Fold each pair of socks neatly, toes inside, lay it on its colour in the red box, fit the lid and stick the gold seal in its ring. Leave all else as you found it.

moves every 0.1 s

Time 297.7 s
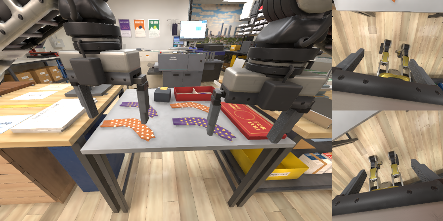C531 R538542293500600500598500482110e601520277 L474536300500600500598500482110e408511300 E510531

hold
R500497500 L500497500
R500490500e500491500 L500490500e500491500
R500482500e500482500 L500482500e500482500
R500477500e500478500 L500477500e500478500
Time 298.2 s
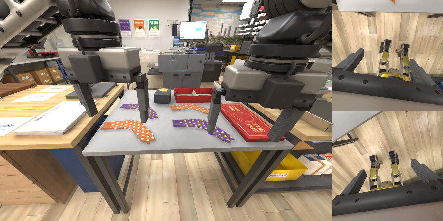C531 R538541293500600500598500482110e600521277 L474535300500600500598500482110e409512300 E510531

R500477500e499478500 L500477500e501478500
R500479500e500479500 L500479500e500479500
R500484500e501482500 L500484500e499481500
R500493500e501490500 L500493500e498490500
L500499500
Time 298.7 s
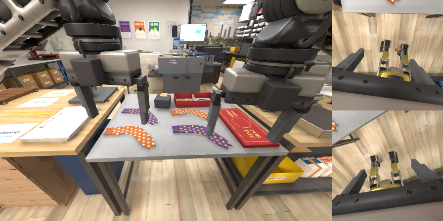C531 R538542293500600500598500482110e601520277 L474536300500600500598500482110e408511301 E510531

hold
hold
hold
R500498492489510508500e512494488 L500501503489488494500e487498491
R500495485478521517500e522498479 L500502506477476488500e477501485
R498490484475525521500e523509480 L502500509473472485500e477511488
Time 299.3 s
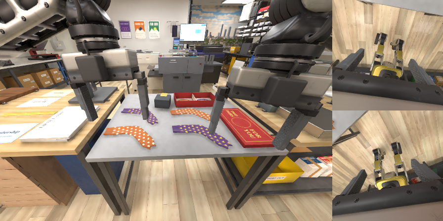C531 R538541290486598485594508466110e605519272 L474536302510598484599490501110e404511297 E510531

R495486486475524521500e520516484 L505499510474472484500e481518492
R492480489475523522500e518516484 L507497512474472484500
R491475493476523523500e518516482 L508495515475472484500
R491470497476523523500e516514482 L509493518475473485500
R492466501476522523500e515512481 L510492520474473485500
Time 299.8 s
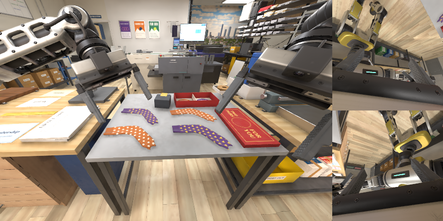C531 R534529285437568463562516423110e615527263 L478534309553573457578478559110e395521293 E510531

R494462506476522524500 L510491524474473484500
R496459511476522524500 L510489527474473484500
R499458516475521524500 L509488530473473485500
R503457520475520525500 L508488533473474485500
R508457524475520525500 L507489536473474485500
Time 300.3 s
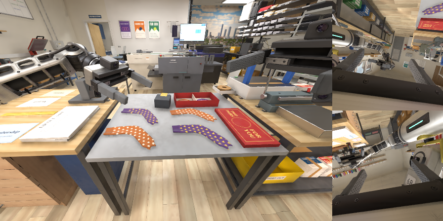C531 R533507292404514477523493403110e622534253 L483528325589531467533503594110e389530289 E510531

R512458528475520524500 L506490538472475485500
R517460531475520524500 L504491539471476484500
R521464534474519525500e508503482 L503492540470476484500
R525470537474518525500 L501494539470477485500
R528475538474518525500 L499497539470478485500
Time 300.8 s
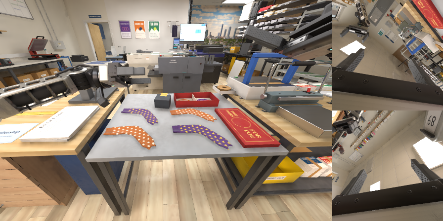C531 R543486310407467518501451413110e625537243 L485524346600495506498552585110e386536287 E510531

R532482539473518525500 L497500539469479484500
R534489539473517525500 L496503537468480483500
R536497538473516525500 L495507535468481483500
R537505536473516525500 L494511532468482483500
R537513534472515525500 L493514528468482483500
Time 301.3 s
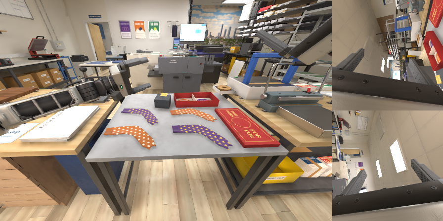C531 R563482330442452565511416447110e627541238 L483527366585483549498593537110e387542287 E510531

R536520531472514525500 L493517525468482483500
R534527527472515525500 L492521521468482483500
R532534524472515525500 L490523517467482483500
R530539519473515526500 L489525511467482483500
R527544514473515526500 L490526506468482483500
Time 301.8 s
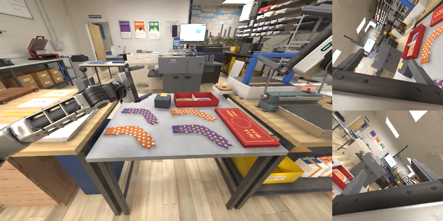C531 R581498344482477596547412488110e625550242 L478538376560501580527594479110e392557288 E510531

R523549508473515526500 L489528502468482483500
R518552503473515526500 L489528497468481483500
R513554498473515526500 L488527490468480483500
R510555493473516526500 L487526485468479484500
R504555487473516526500e495502511 L486523481469479485500
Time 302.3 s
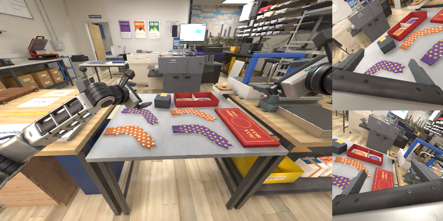C531 R590527345510526596584446506110e622554247 L472553373535538586566555449110e398563291 E510531

R499554483473517525500 L485520477469478486500
R493551480473517525500 L483516472469476487500
R488549477473518524500 L481511468470475488500
R483545474472519523500e489502519 L479505465470474489500e505487511
R480539473473518521500e494493515 L479500466472475491500e497476508
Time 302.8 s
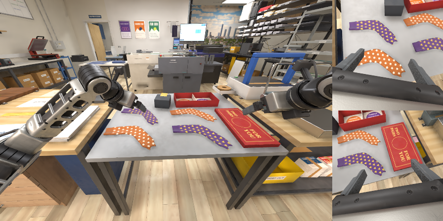C531 R585554333513575565599491491110e617556255 L462561357514576563595508469110e402561296 E510531

R487522483483511512500e499491507 L486498478483484495500e495480504
R496507494 L494499492494494499500
hold
hold
hold
hold
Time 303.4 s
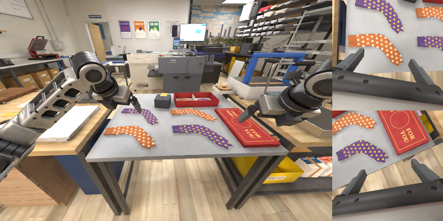C531 R581560329510585552598499482110e617554257 L458560351509585552598500482110e401556297 E510531

B503500502
B513500507
B526500515
B539501522
B549501528
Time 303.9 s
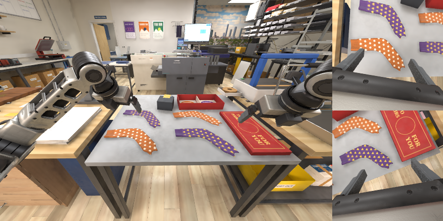C531 R581560329510585553598500482110e617554257 L458560351509585553598500482110e400556297 E510531

B556502533
B560502535
R499500501 L499500501 B561502535
B559502534
B553502531
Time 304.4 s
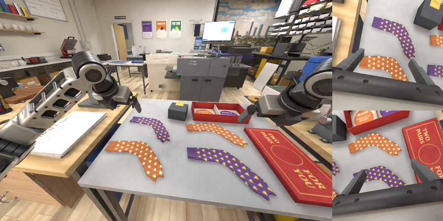C531 R581560329510585552598500482110e617554257 L458560351509585552598500482110e400556297 E510531

B544501526
B532500519
B520500512
R501499498 L501499498
hold
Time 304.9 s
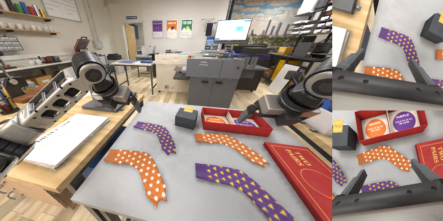C531 R581560329510585552598499482110e617554256 L458560351509585552598500482110e401556297 E510531

hold
hold
hold
hold
hold
E495510
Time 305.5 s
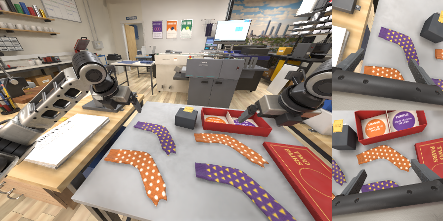C531 R581560329510585552598499482110e617554257 L459560351509585552598500482110e401556297 E510531

E482533
E469559
E462572
E467562
hold
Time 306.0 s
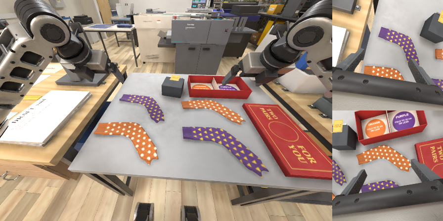C547 R566554342502585553600499496110e612548275 L442554347502585553600500496110e392550285 E502547

hold
hold
hold
hold
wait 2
R506511501496507502488e503496497 L523510507500499500488e507493511
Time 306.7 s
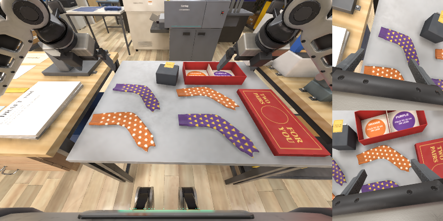C550 R563553345501585553600499499110e610547280 L438553346500585553600500499110e390549282 E500550

R512522502492513504476e504496496 L547521515499498500476e521491525
R515527503490515505500 L555525518499498500500e533500530
R514526503490515505488 L555524517500498500489e540508529
R513525502490516504500 L554524517500498500500
R514525502490516504488e499503500 L555524518500498500487
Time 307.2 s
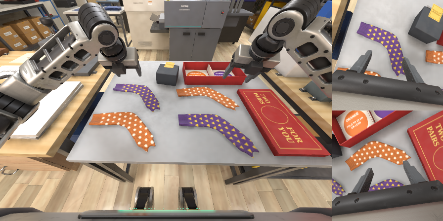C550 R570566346506593537596505472074e611549279 L466566354498585552600501503075e408550297 E500550

R513525502490515504500e499503500 L555525518500498499500
R513525502491515504488e498504501 L555524517499498499488
R512525502491515505500 L555524517499498500500
R513525502490515505488 L555524517500498500488
R513524502490515505500 L555524517500498499500
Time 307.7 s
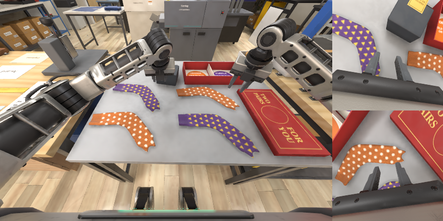C550 R577580347505598517583505444038e609551280 L496579364496586550600501507038e436552305 E500550

R512524502491515504488 L554524517500498499488
R511523502491514504500 L551523516500498500500
R510521502492513504500 L547521515500498500500
R507514501494510502500 L534515511
R503506500 L515506504
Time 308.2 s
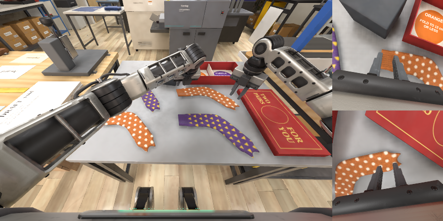C550 R582592348500600500566500425026e606554282 L521591371494587550599501511026e466550302 E500550

hold
hold
hold
hold
R500516501500499501500 L501517500502500500500
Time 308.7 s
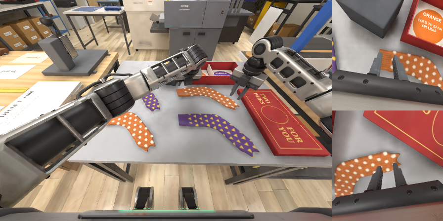C550 R583593348500600500566500425026e606554282 L522591372494586550599500511026e467550302 E500550

R501532501 L502532500503500500500e500513496
R501531501501499500500 L502532500502500500500
R500520501 L501521500
R500510500 L501510500
R499503500500500500490 L501503500500500500491
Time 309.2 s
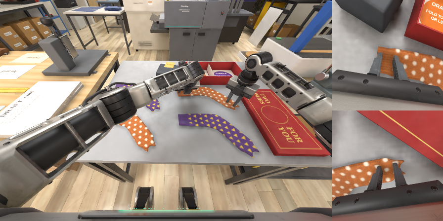C550 R583604348500600501567501425026e606558280 L523603372494585553599500511026e468555301 E500550

R498502501 L502503500501500500500
R497502503499500500490 L503503500501500500492
R497502504500500500493 L504503501501500500500
R497502504500500500492 L504503501501500500495
R497502503 L504503501
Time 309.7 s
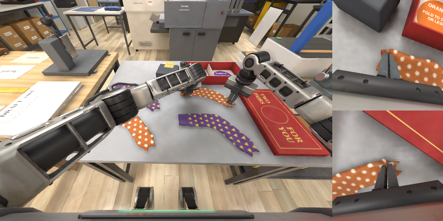C550 R582604350500600501567500425004e604558281 L524603372494583555599500511002e469555300 E500550

R497502503500500500495 L504503500500500500500
L503503500
R499500501 L501502500500500500500
R500492501 L500493500
R500480501 L500481501
